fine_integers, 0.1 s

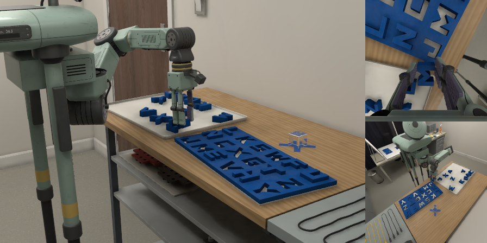R 507 -100 81, -1 -8 -100, -95 -30 3, 40. Base. Camera -225 -1324 517, 49 82 -30, 86 -52 -2
50734,-10049,8134,24826,-18093,617,4017,0,0,0

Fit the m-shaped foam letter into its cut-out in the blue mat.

50181,-16513,8077,23006,-20146,916,3895,2,-2,0
